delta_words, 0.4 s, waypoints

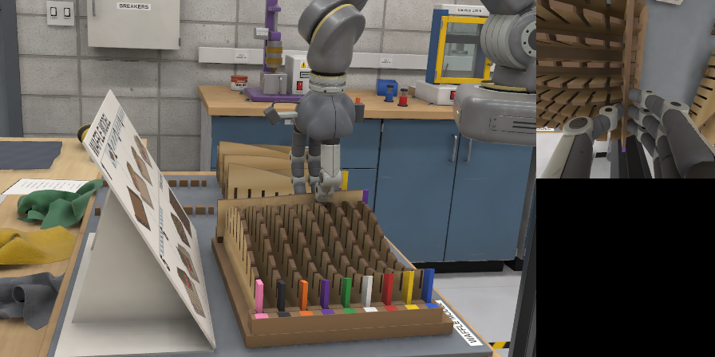R 103 302 1032, 1 99 11, -21 -11 97, 0, tips 0 -13 176, 30 11 178, 0 11 178, -30 11 178. Base. Camera 428, 1 27 96, 100 -5 0

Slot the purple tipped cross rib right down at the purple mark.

R left 1 tipaway 0 open 8t500496500i500503500m500504500r500504500
